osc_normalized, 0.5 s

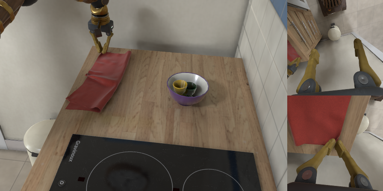R 586 -437 26, 0 0 -100, 15 99 0, 1. L 428 -40 248, 0 1 -100, 0 100 1, 100. Camera -428 -702 640, 77 7 -63, 11 -99 3

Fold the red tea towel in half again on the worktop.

[0.014, -0.019, -0.020, -0.009, 0.000, -0.038, 1.00, 0.000, 0.000, 0.000, 0.000, 0.000, 0.000, -1.00]
